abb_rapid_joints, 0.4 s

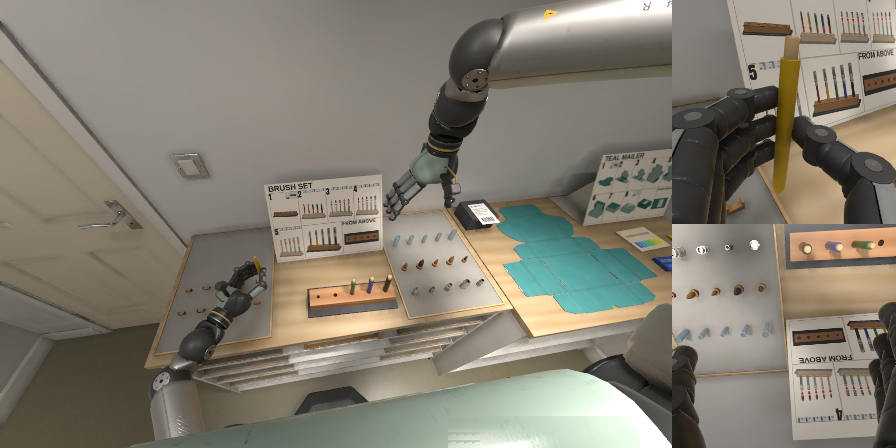R joints -39 140 45 112 -69 32 62, 493 -267 377, 0 0 -100, 0 100 0, 126, tips 0 -75 145, 23 74 147, 0 74 147, -23 74 147. L joints -15 -11 30 107 -61 -5 88, 515 175 140, 86 -50 -9, -50 -87 0, 5, tips 0 13 145, 23 -11 146, 0 -10 147, -23 -11 146. Torso joints 885. Base. Head -8 48. Camera 131 -12 750, 66 -9 -75, -14 -99 0
T_ROB_R: MoveAbsJ [-38.5,140.0,44.9,111.6,-69.3,31.7,62.1], vmax, fine, tool0;
T_ROB_R: g_MoveTo 126.1;
T_ROB_R: Set_thumb [0.0,-75.3,145.1];
T_ROB_R: Set_index [23.0,73.6,146.7];
T_ROB_R: Set_middle [0.0,73.6,146.7];
T_ROB_R: Set_ring [-23.0,73.6,146.7];
T_ROB_L: MoveAbsJ [-15.3,-10.8,29.9,106.7,-61.5,-5.4,87.6], vmax, fine, tool0;
T_ROB_L: g_MoveTo 5.0;
T_ROB_L: Set_thumb [0.0,12.5,144.6];
T_ROB_L: Set_index [23.0,-10.8,146.2];
T_ROB_L: Set_middle [0.0,-10.2,146.8];
T_ROB_L: Set_ring [-23.0,-10.5,146.0];
Set_torso [885.4];
Set_base [0.0,0.0,0.0];
Set_head [-8.0,48.1];

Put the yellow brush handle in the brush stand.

T_ROB_R: MoveAbsJ [-38.6,139.9,44.9,111.6,-69.2,31.6,62.1], vmax, fine, tool0;
T_ROB_L: MoveAbsJ [-22.3,-9.6,17.3,108.4,-52.6,0.3,84.2], vmax, fine, tool0;
T_ROB_L: g_MoveTo 0.0;
T_ROB_L: Set_thumb [0.0,1.5,140.3];
T_ROB_L: Set_index [23.0,-4.8,144.1];
T_ROB_L: Set_middle [0.0,-2.7,143.9];
T_ROB_L: Set_ring [-23.0,-4.2,143.5];
